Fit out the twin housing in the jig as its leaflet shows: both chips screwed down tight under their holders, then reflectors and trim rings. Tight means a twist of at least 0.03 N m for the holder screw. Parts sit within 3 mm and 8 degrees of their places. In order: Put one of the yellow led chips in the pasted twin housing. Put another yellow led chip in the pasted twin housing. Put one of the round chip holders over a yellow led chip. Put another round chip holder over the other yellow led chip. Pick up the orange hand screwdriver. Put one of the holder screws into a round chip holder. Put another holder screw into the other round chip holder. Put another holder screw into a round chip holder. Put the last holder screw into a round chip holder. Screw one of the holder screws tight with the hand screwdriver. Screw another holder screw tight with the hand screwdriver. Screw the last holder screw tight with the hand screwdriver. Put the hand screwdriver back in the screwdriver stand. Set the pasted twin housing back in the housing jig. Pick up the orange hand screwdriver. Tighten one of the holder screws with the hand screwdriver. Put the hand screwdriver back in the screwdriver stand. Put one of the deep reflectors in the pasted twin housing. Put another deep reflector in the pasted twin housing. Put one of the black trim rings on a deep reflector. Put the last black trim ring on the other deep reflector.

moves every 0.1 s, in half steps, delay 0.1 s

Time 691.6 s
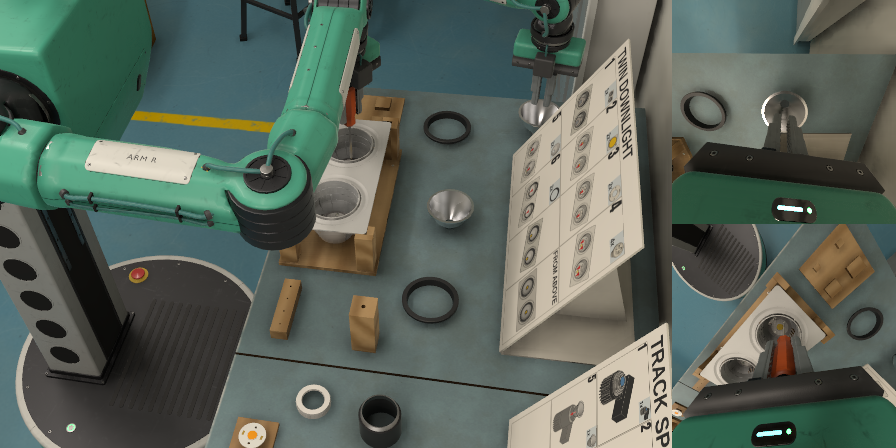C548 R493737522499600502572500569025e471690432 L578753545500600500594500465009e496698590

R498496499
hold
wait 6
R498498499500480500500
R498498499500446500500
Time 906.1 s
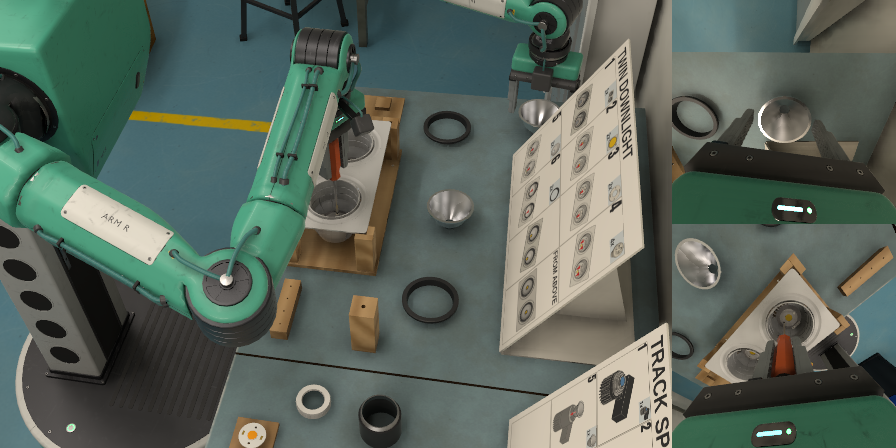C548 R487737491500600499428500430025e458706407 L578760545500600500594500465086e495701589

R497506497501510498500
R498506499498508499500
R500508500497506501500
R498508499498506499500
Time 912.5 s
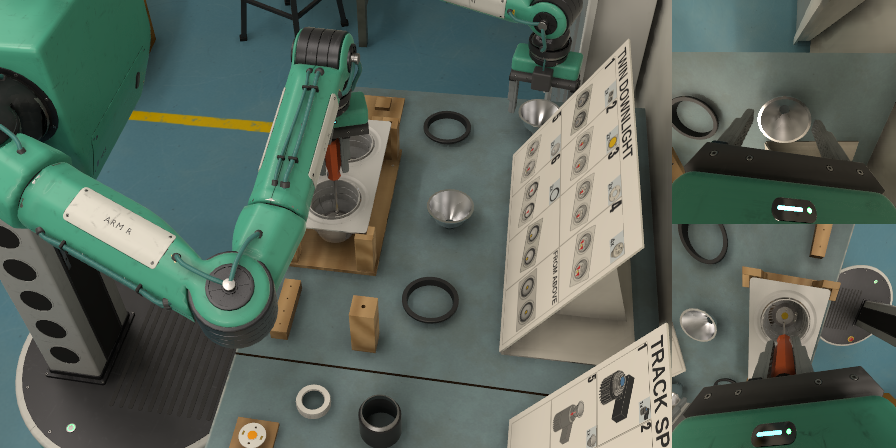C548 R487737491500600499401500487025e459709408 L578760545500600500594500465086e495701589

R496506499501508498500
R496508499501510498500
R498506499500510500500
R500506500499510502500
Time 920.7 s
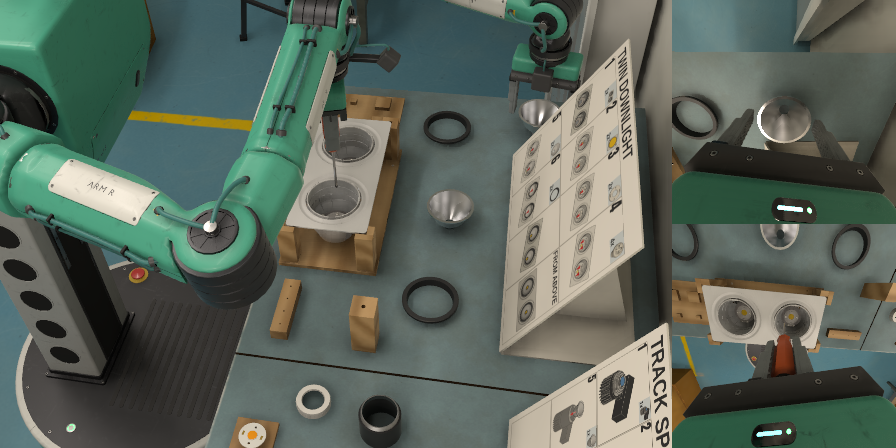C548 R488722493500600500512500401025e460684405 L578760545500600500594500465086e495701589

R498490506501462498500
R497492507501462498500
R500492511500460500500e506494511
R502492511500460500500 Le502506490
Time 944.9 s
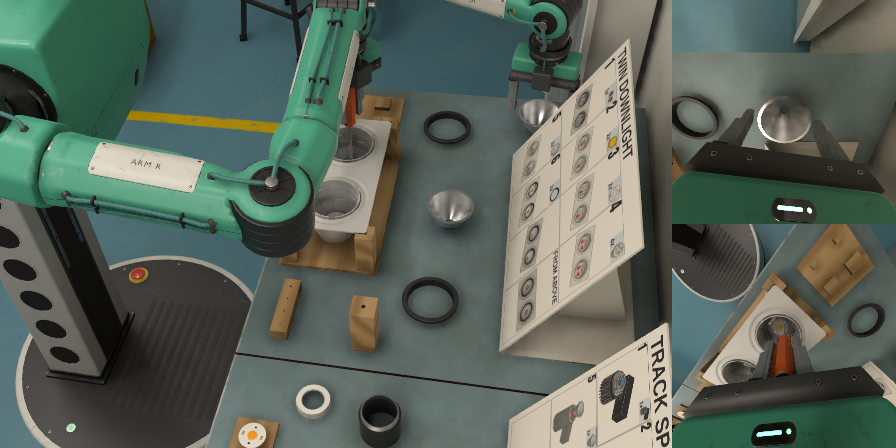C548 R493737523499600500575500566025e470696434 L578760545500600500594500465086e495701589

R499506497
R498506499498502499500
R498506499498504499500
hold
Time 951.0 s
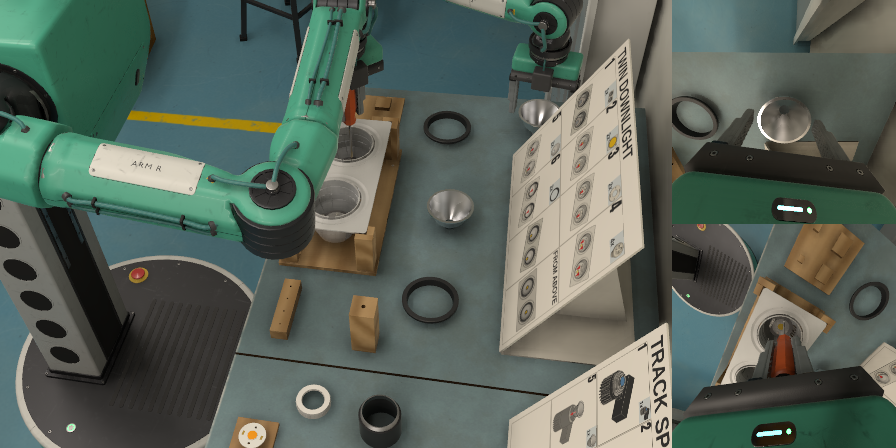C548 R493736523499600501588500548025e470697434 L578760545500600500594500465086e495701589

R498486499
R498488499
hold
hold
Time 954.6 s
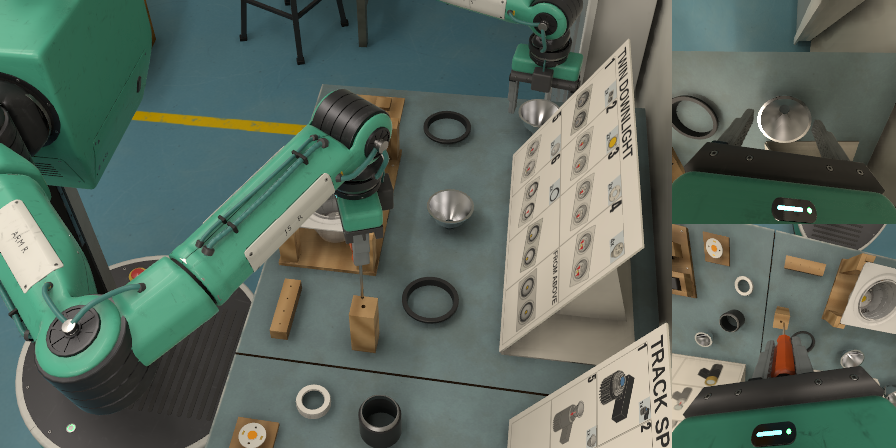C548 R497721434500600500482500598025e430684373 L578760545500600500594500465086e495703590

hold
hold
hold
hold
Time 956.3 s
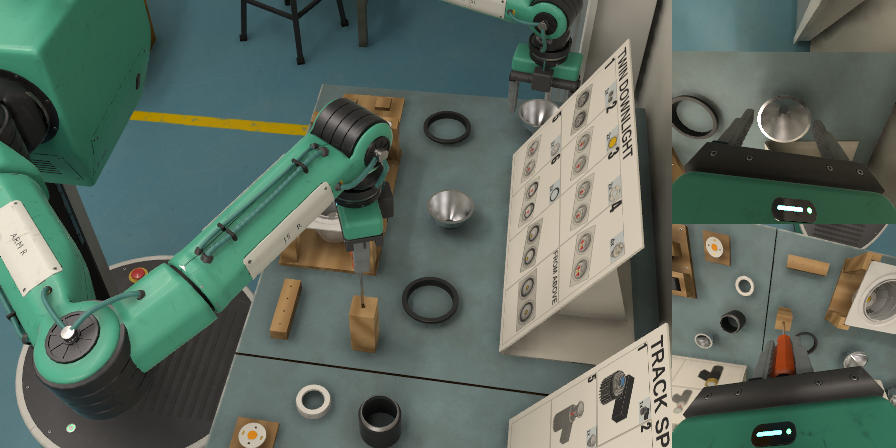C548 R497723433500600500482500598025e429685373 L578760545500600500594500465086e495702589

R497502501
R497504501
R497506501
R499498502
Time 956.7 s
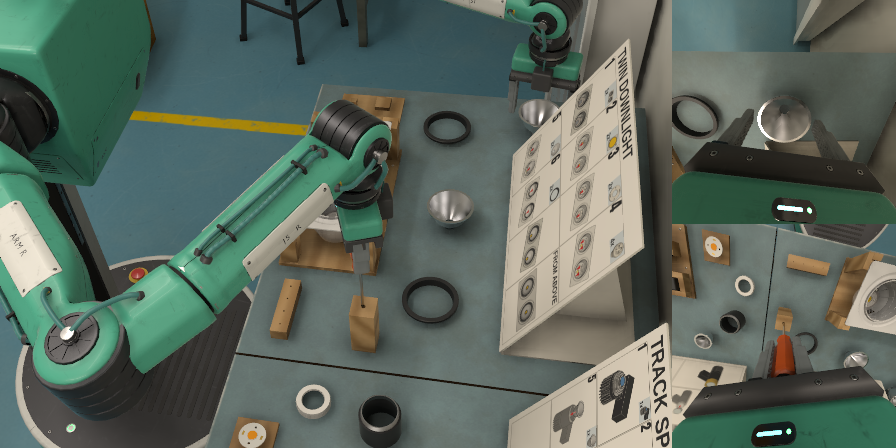C548 R497723433500600500482500598025e429686373 L578760545500600500594500465086e495702589

hold
R497494501
hold
hold
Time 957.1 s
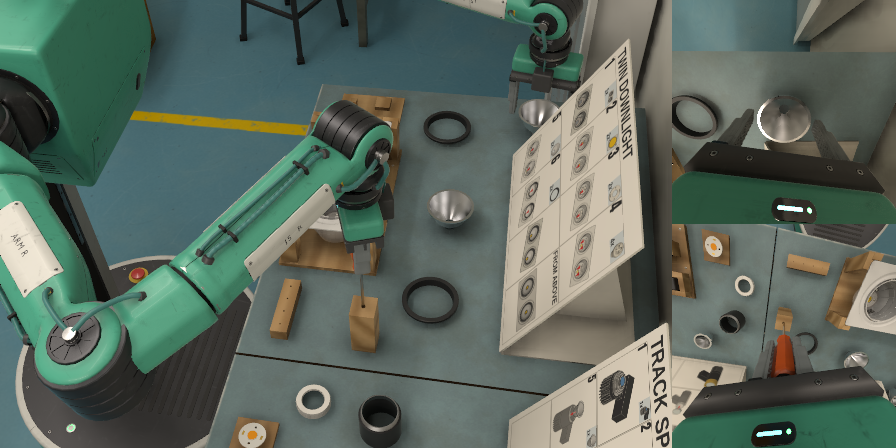C548 R497723433500600500482500598025e429686373 L578760545500600500594500465086e495702589

R497498501
hold
R498498499
hold
hold
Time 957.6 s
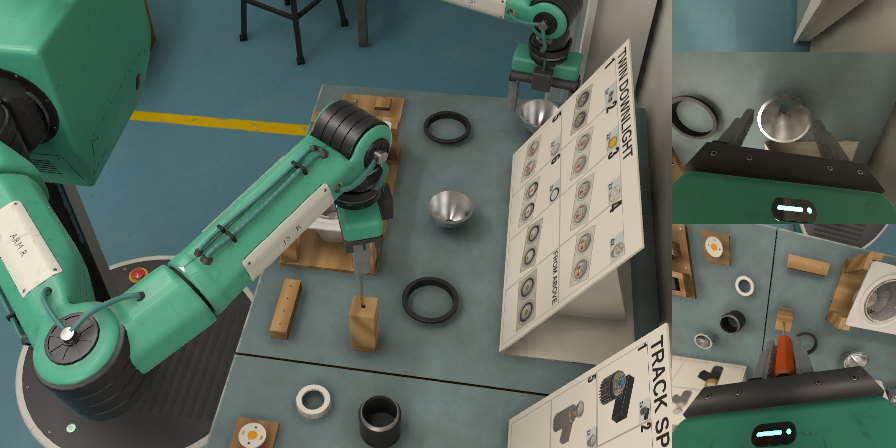C548 R497723433500600500482500598025e429686373 L578760545500600500594500465086e495702589

hold
R497500501
R497502501
hold
R499498502
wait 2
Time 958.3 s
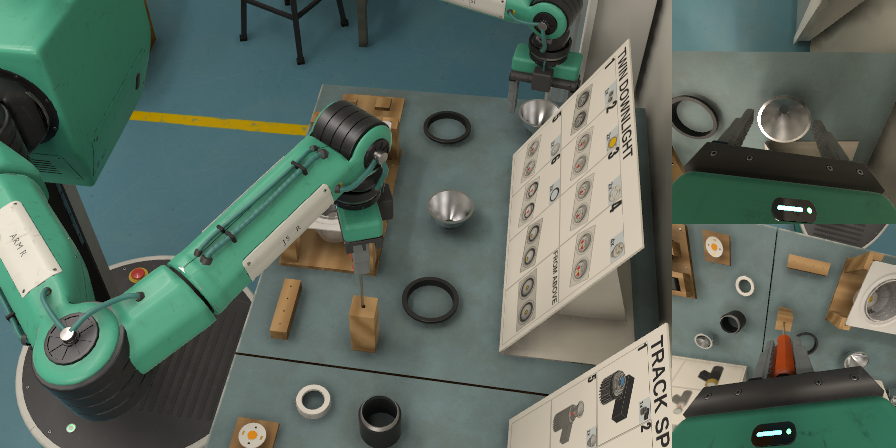C548 R497723433500600500482500598025e429686372 L578760545500600500594500465086e495702589

hold
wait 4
R500498500
hold
hold
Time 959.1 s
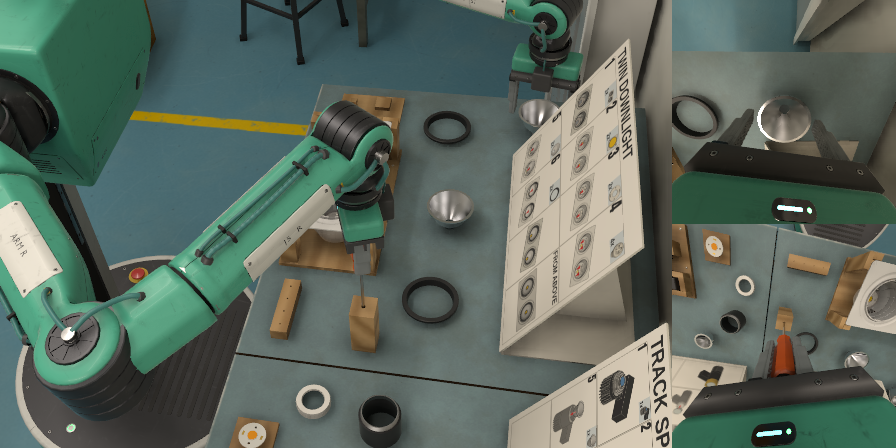C548 R498723433500600500482500598025e429686373 L578760545500600500594500465086e495702589

hold
R497500501
hold
R497502501
hold
R497502501
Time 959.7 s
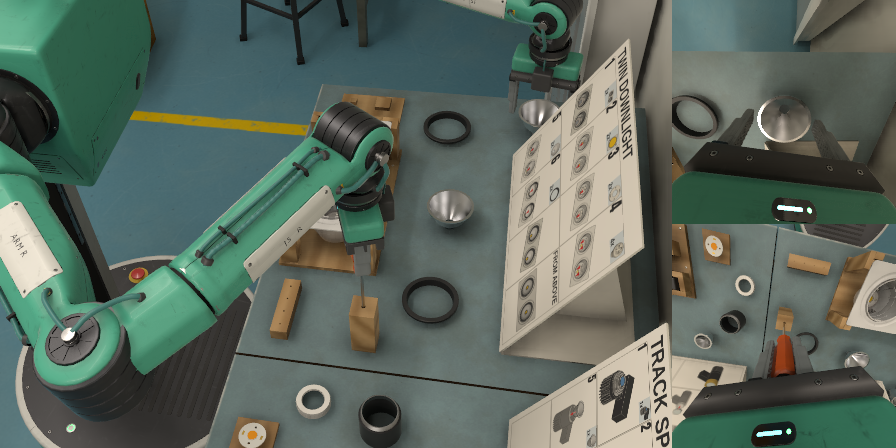C548 R497724433500600500482500598025e429686373 L578760545500600500594500465086e495702589

R497504501
R497508501
R499510502
R497510501
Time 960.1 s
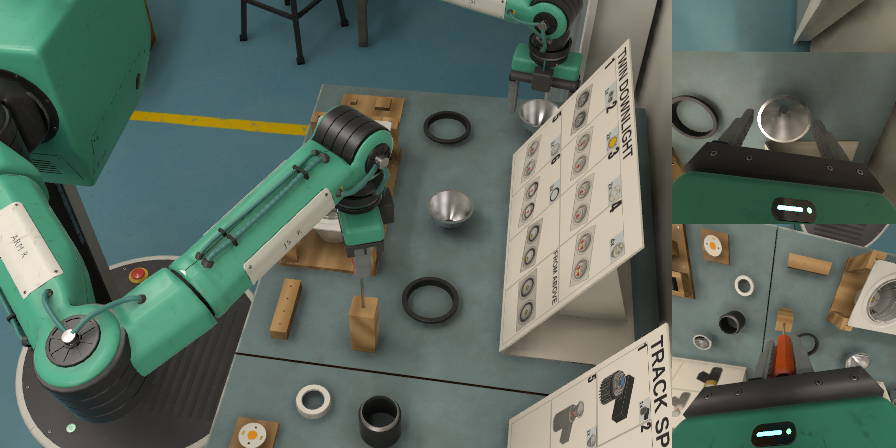C548 R497725433500600500482500598025e428687372 L578760545500600500594500465086e495702589

R497508501
R497508501
R497510503
R497510501
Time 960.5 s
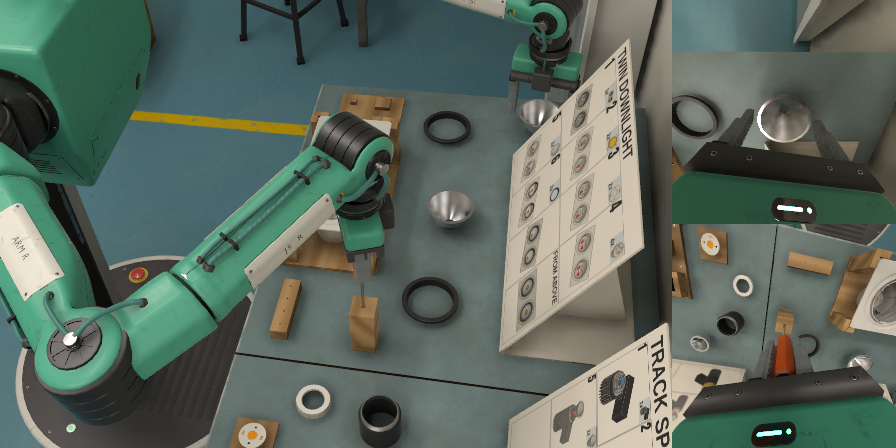C548 R497728433500600500482500598025e428688372 L578760545500600500594500465086e495702589

R499510502
R499510502
R497510501
R497510501
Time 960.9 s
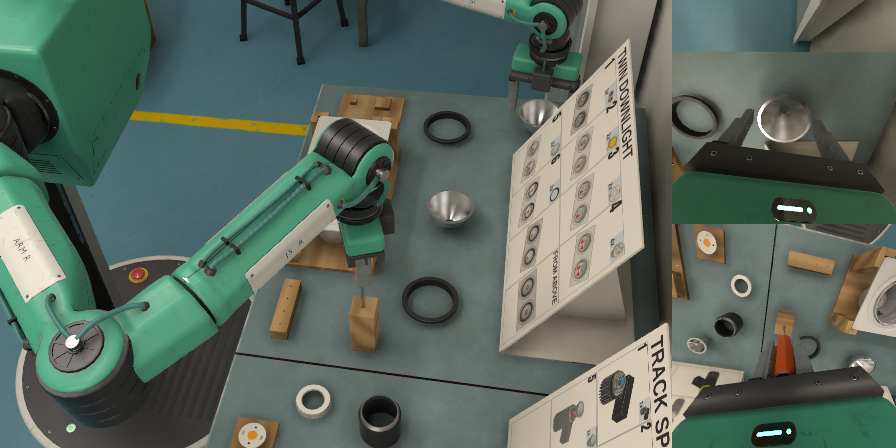C548 R498730433500600500482500598025e428689372 L578760545500600500594500465086e495702589

R497510501
R499508502
R499508502
R497508501
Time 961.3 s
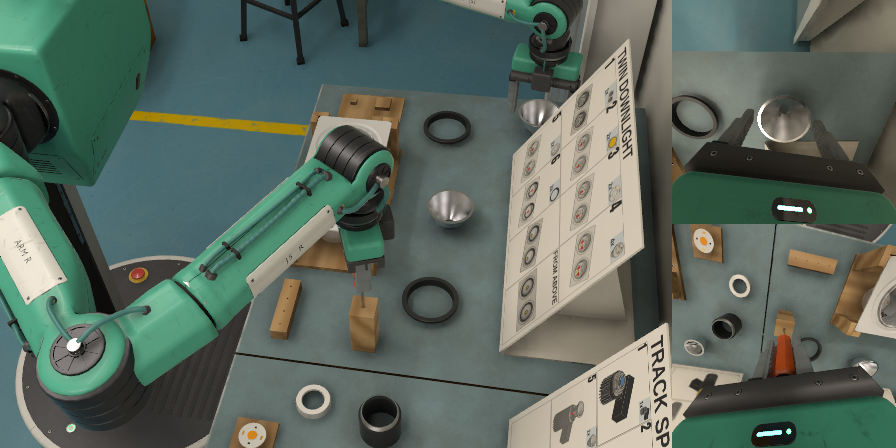C548 R497733433500600500482500598025e428690372 L578760545500600500594500465086e495702589

R497510501
R497510501
R499510502
R499508502
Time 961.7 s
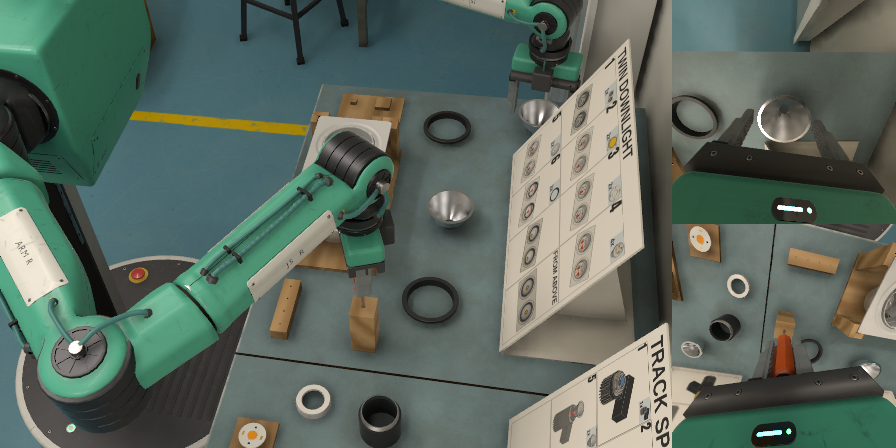C548 R497735433500600500482500598025e428691372 L578760545500600500594500465086e495702589

R497508501
R497510501
R498510499
R497510501
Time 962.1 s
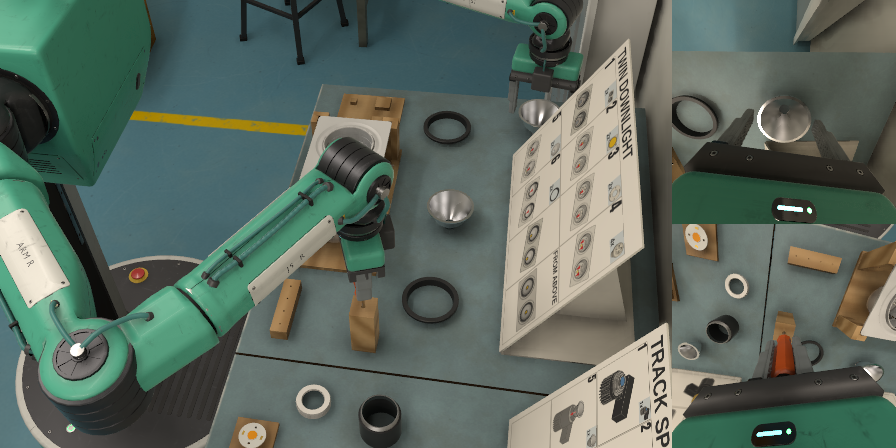C548 R497738433500600500482500598025e428692372 L578760545500600500594500465086e495702589

R497510501
R497510501
R499508502
R499508502
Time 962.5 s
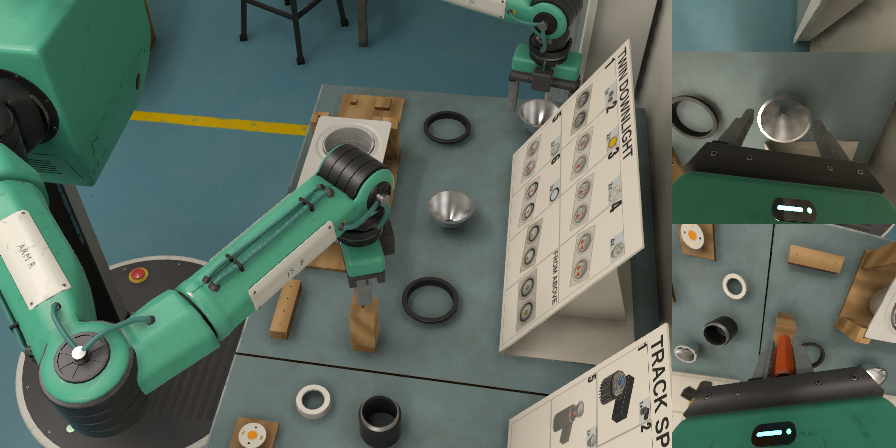C548 R497740433500600500482500598025e427693372 L578760545500600500594500465086e495702589

R497510501
R497510501
R497508501
hold
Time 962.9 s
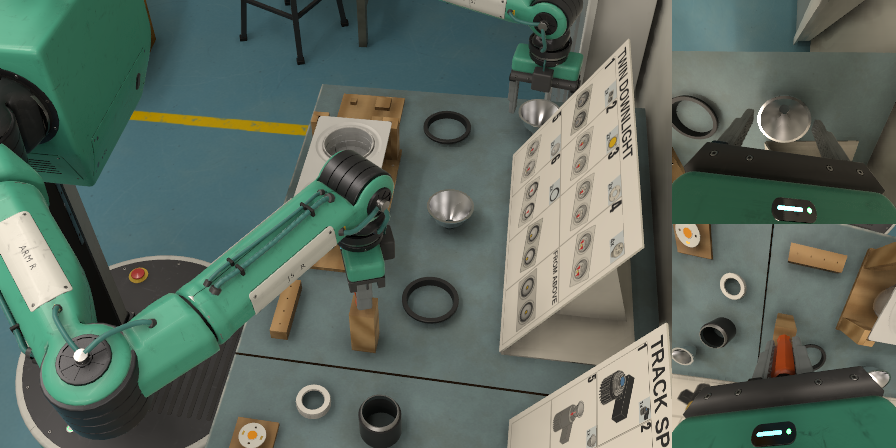C548 R497743433500600500482500598025e427695372 L578760545500600500594500465086e495702589

R497502501
R499502502
R499504502
hold
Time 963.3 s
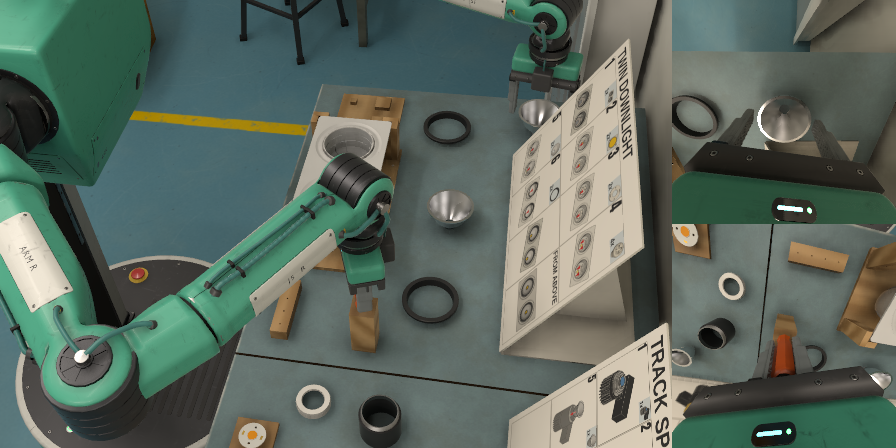C548 R497744433500600500482500598025e427695372 L578760545500600500594500465086e495702589

R497502501
R497504501
R499498502
R497498501
hold
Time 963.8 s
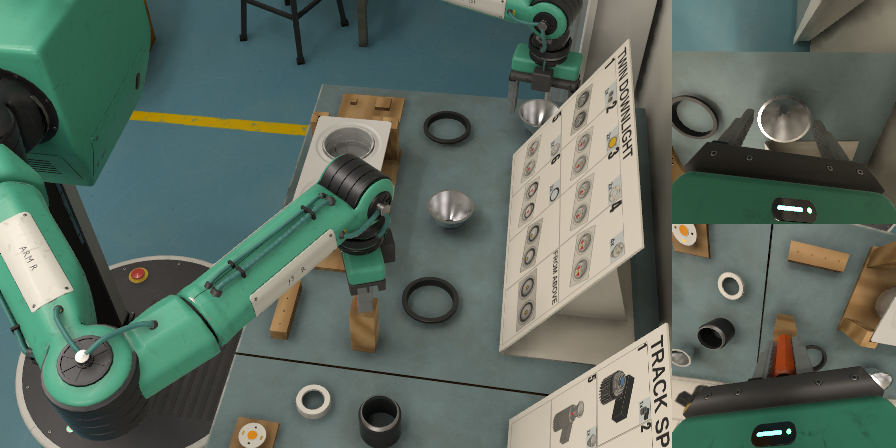C548 R498744433500600500482500598025e427695372 L578760545500600500594500465086e495702589

R497498501
hold
hold
R498498499500500500525
hold
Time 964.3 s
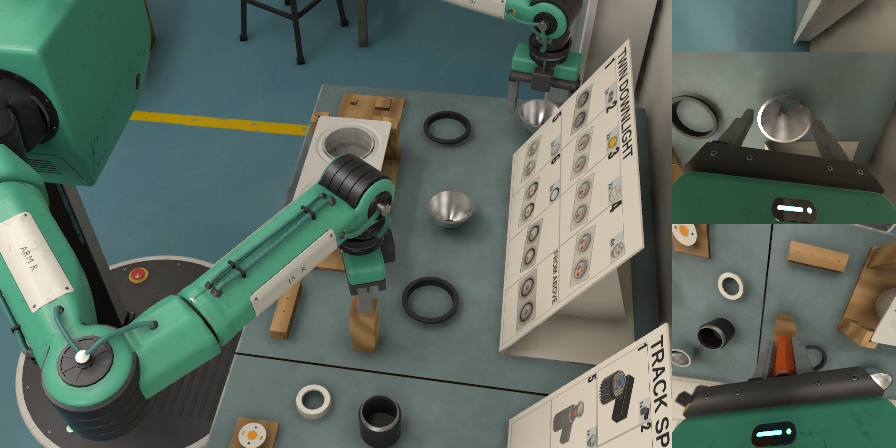C548 R498744433500600500482500598025e427695372 L578760545500600500594500465086e495702589

hold
hold
R497496501
R497484501
R497470501
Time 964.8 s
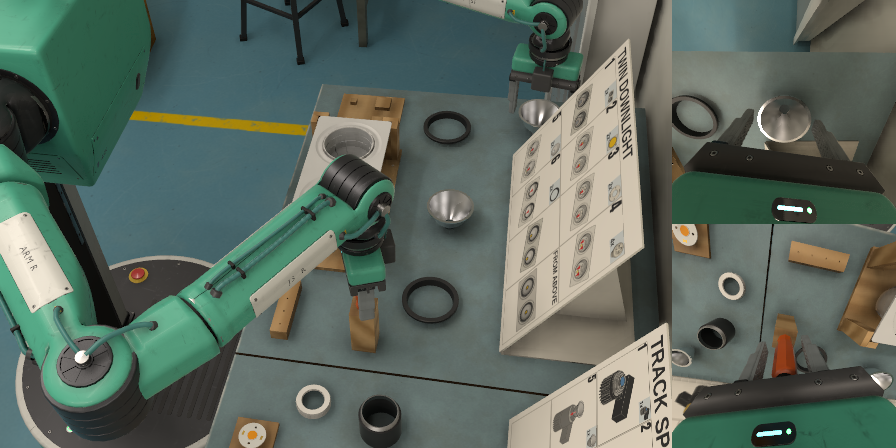C548 R497744433500600500482500598050e427695372 L578760545500600500594500465086e495702589

R497458501
R497448501
R497442501
R498438499
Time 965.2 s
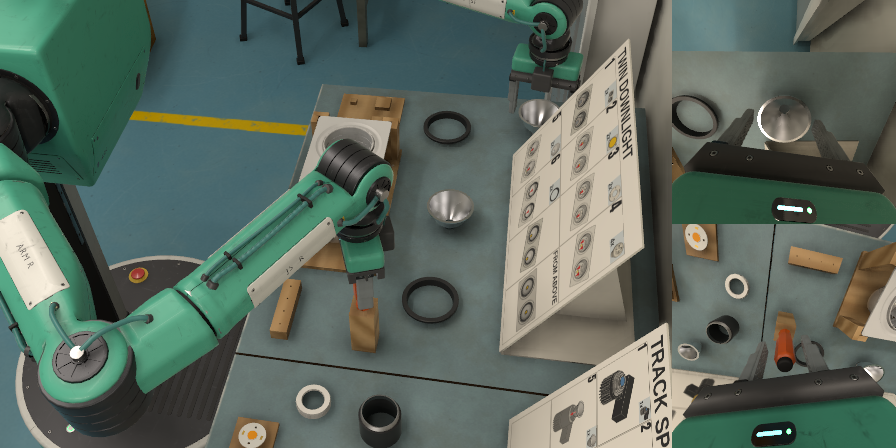C548 R497736433500600500482500598050e428692372 L578760545500600500594500465086e495702589

R496432494
R491432486
R481446471500502500500
R474458456500506500500e465482480
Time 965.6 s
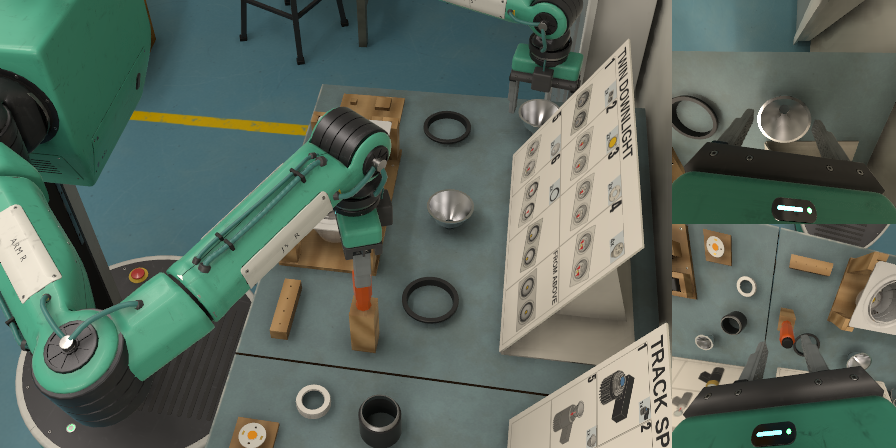C548 R497723431500600500482500598050e427687372 L578760545500600500594500465086e495702589

R463470441500510500500 Le500500489
R457474429500514500500e440494468
R454480424500516500500
R456496427500516500500
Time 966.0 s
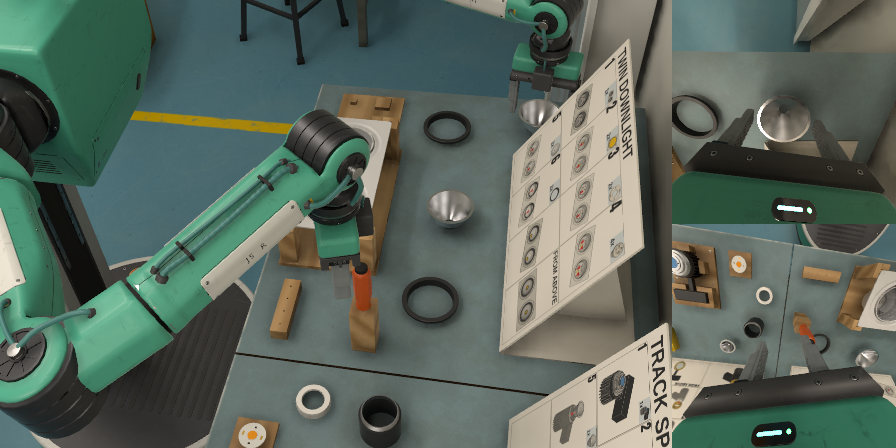C548 R490715419500600500489500599050e417684366 L578760545500600500594500465086e495701589

R460498431500516500500
R460498433500516500500
R460496437499516502500
R461496440499514502500
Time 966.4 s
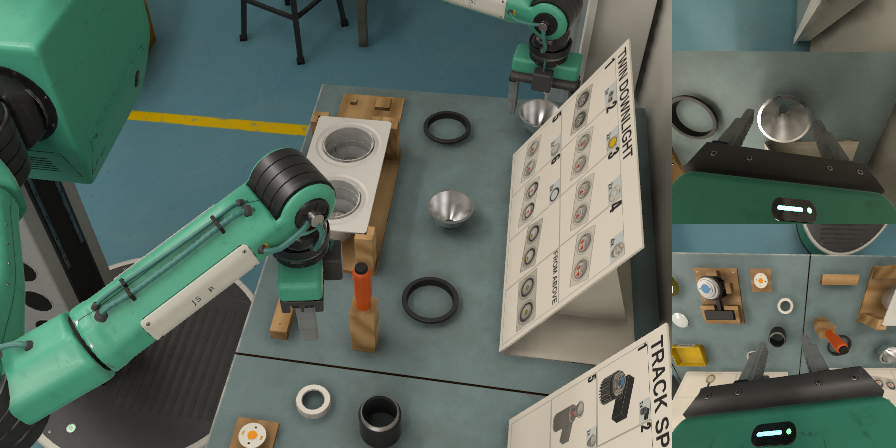C548 R481715403500600500501500600050e402685360 L578760545500600500594500465086e495701589

R464498443500514500500
R467500446500512500500
R471498452500512500500
R474498458500510500500
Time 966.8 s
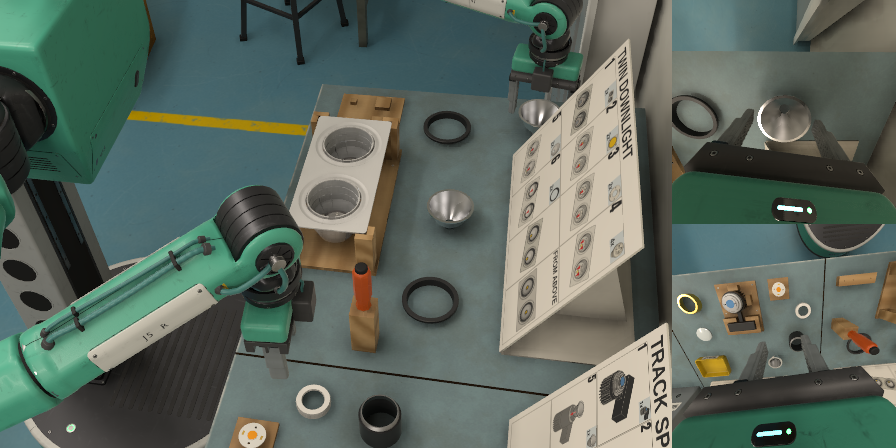C548 R474715391500600501511499599050e390685357 L577760545500600500594500465086e495701589

R477498465498508499500
R481496471498508499500
R489496485
hold
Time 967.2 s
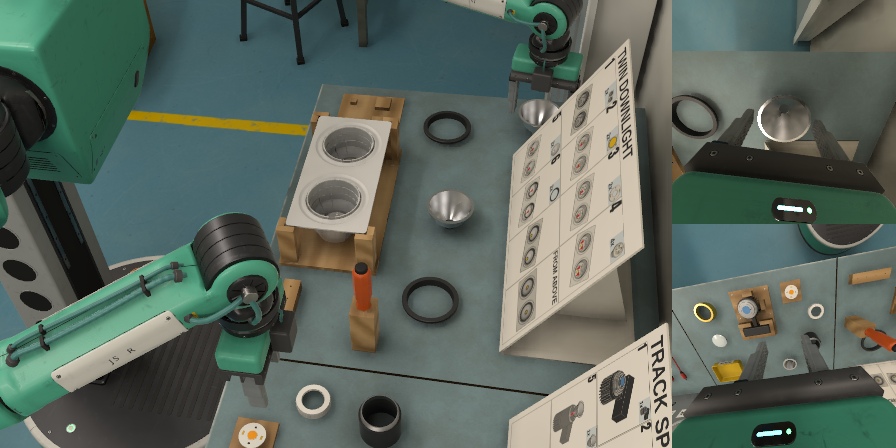C548 R469715382500600500518499598050e383686356 L577760545500600500594500465086e495701589

R497498501
hold
L497498503500500500497
hold
hold
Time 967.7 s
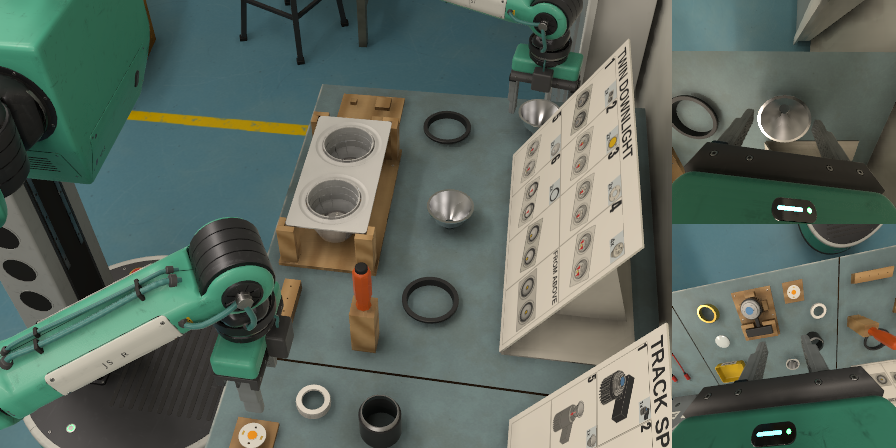C548 R469715381500600500518500598050e382686356 L577760545500600500594500465086e495701589

L497498501500500500497
hold
L497498501500500500497
hold
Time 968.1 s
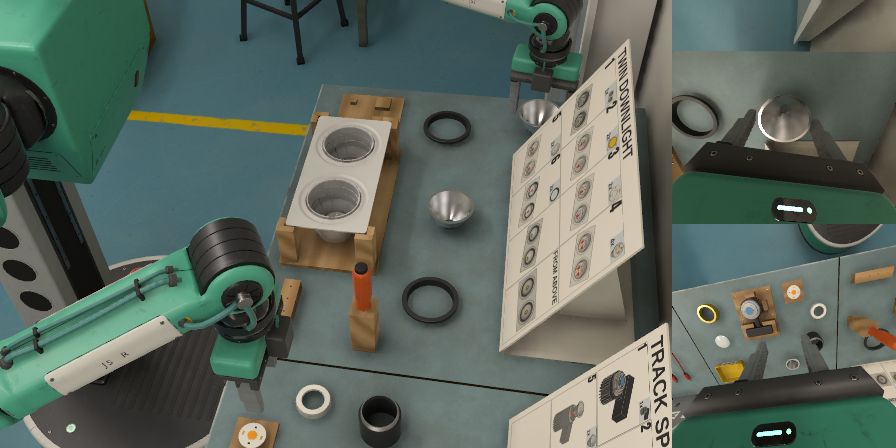C548 R469715381500600500519500598050e382686356 L577760545500600500594500465080e495701589

L499498504498500499497
hold
L497498503500500500497
hold
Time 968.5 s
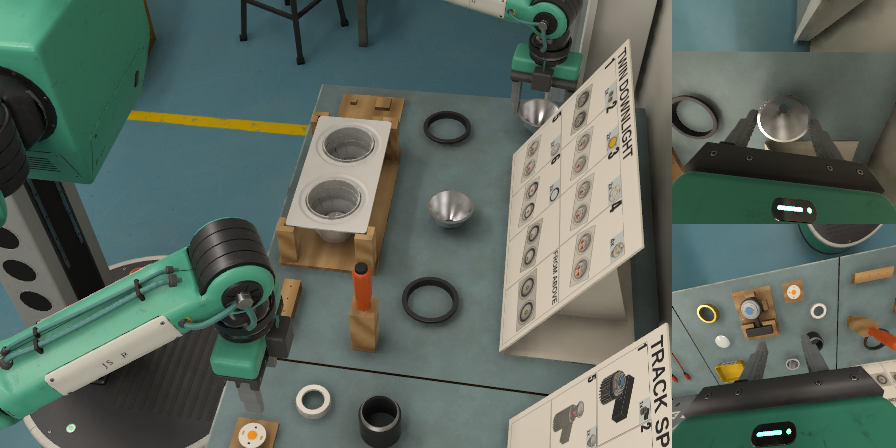C548 R469715381500600500518500598050e382686356 L578760545500600500594500465075e495701589

hold
hold
hold
L497496501
L497494501
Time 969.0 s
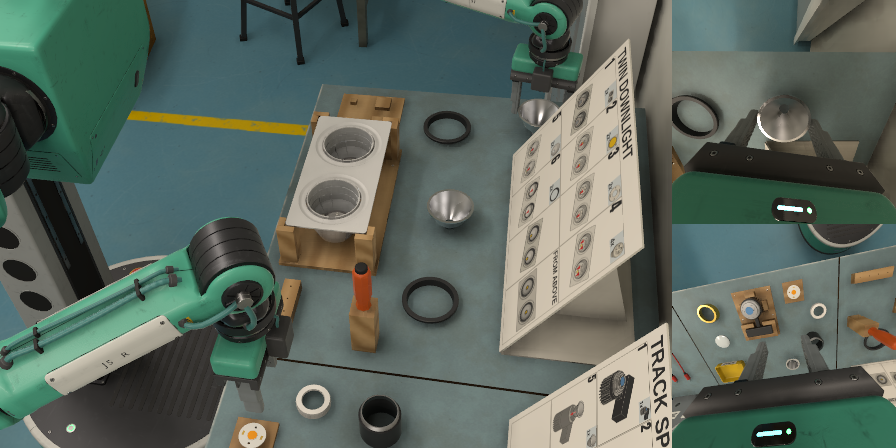C548 R469715381500600500518500598050e382686356 L577760545500600500594500465075e495701589

L497490501
L499486504
L499484504
L497484501
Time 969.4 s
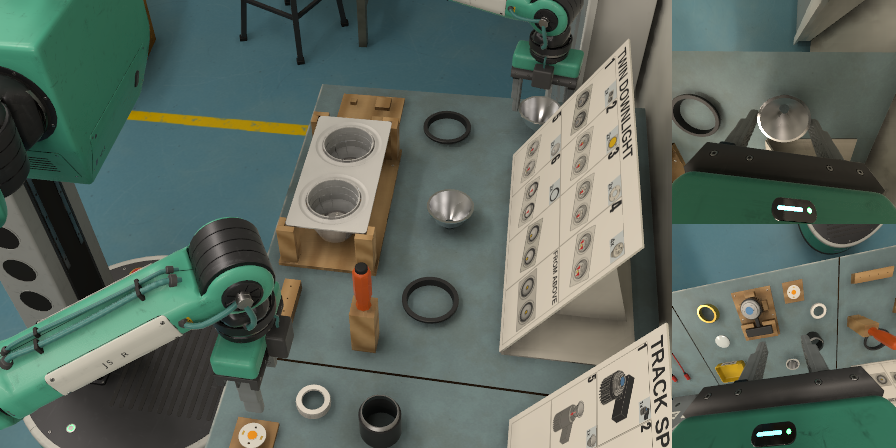C548 R469715381500600500518500598050e382686356 L578758545500600500594500465075e495700589

L497484501
L497486503
L497492503
hold
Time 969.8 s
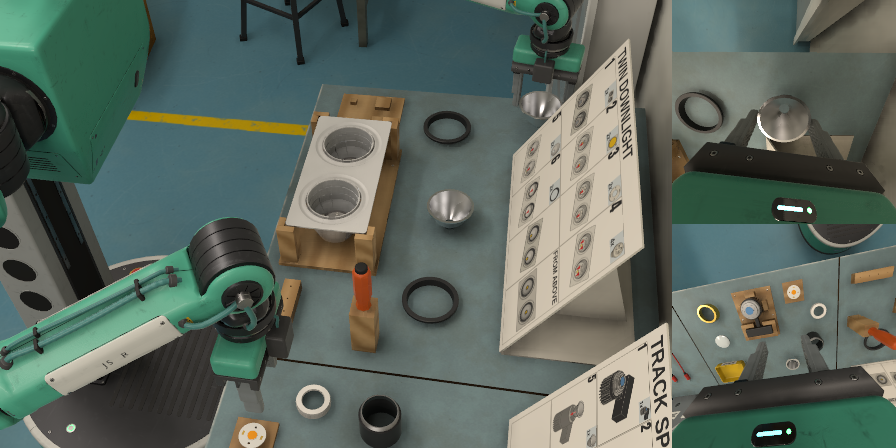C548 R469715381500600500518500598050e382686356 L577755545500600500594500465075e495699590

hold
Re513514501 L494486500e501504498
L489472500
L486464499
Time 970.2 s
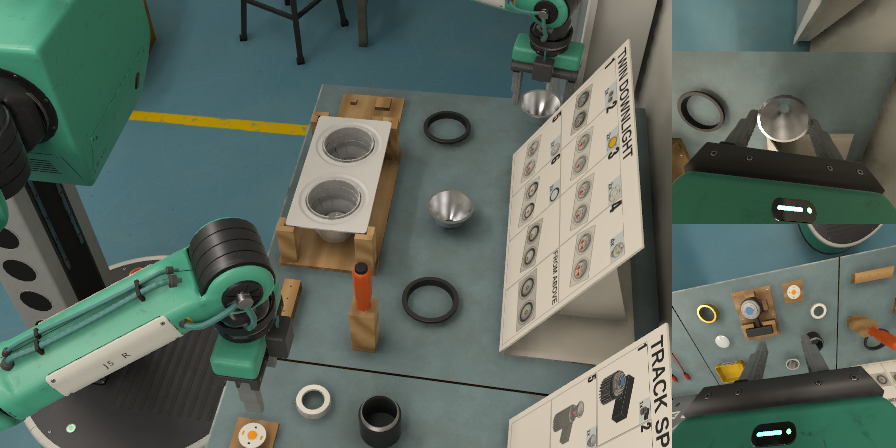C548 R469715381500600500518500598050e383686356 L577754544500600500594500465075e495699590

L484462498
L477466498
L474466496
L468468494
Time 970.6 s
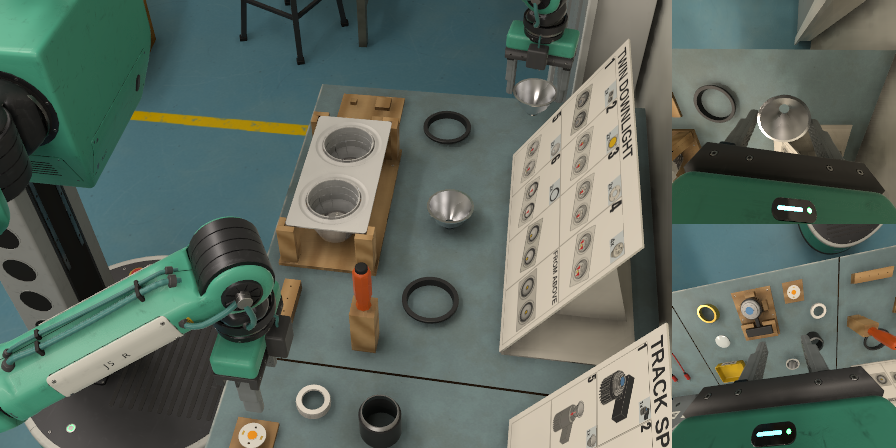C548 R469715381500600500518500598050e383687356 L573747543500600500594500465075e495697594

L461468491
L453468488
L447470488
L439472485
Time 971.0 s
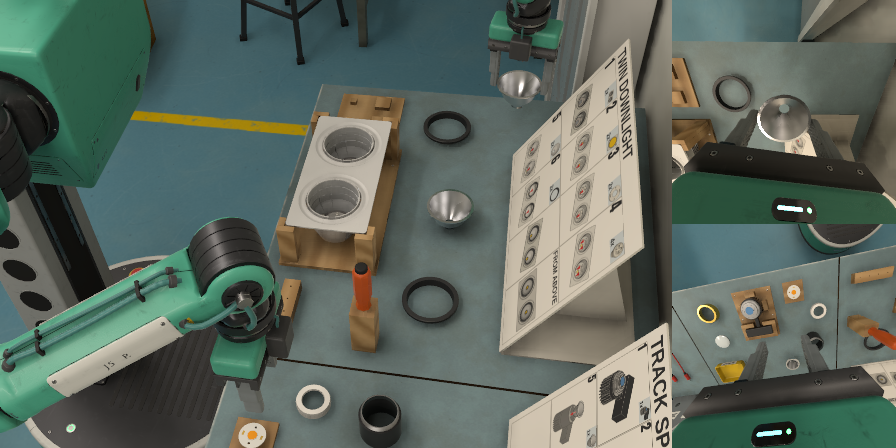C548 R469715381500600500518500598050e383687356 L565740541500600500594500465075e494695600

L437476484
L437480484
L436484483
L433488485
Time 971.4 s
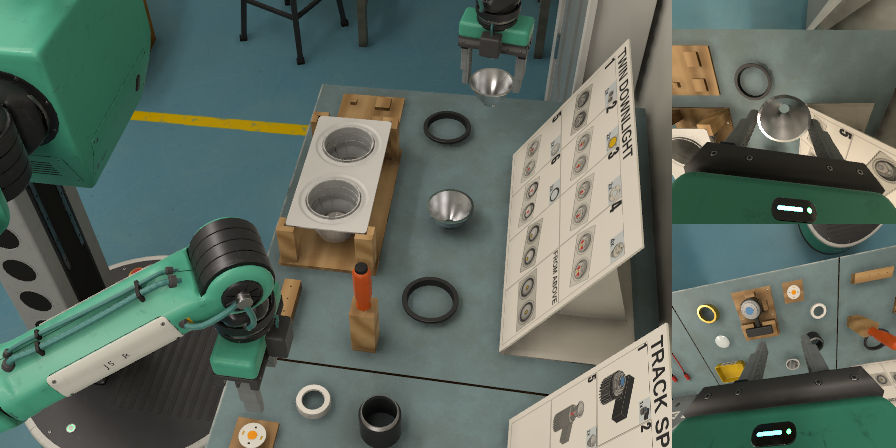C548 R469715381500600500518500598050e383687356 L552735537501600500594500465075e492694607

L432490482
L433490480
L432490482
L430492481
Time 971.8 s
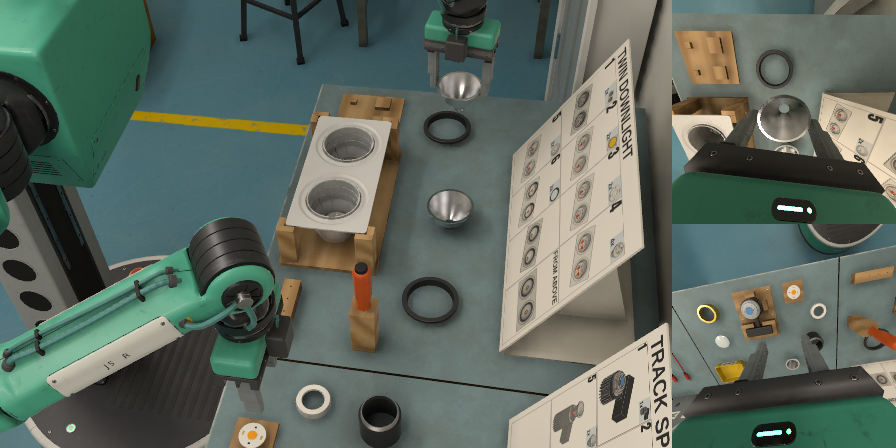C548 R469715381500600500518500598050e383687356 L538733533500600500594500465075e491695611

L428494481
L430496481
L429496483e499484508
Re508500501 L429498483
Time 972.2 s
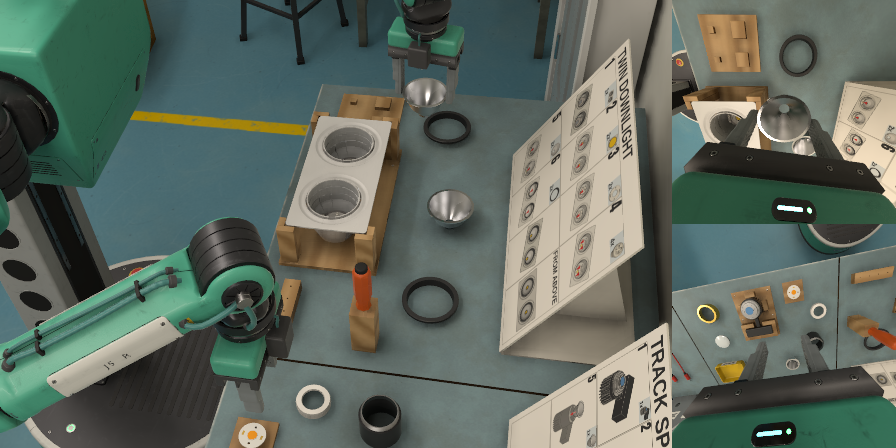C548 R469715381500600500518500598050e383687356 L523733528500600500594500465075e490696613

L431498484
R499496504500500500500 L431500484
L431504484
L438502482
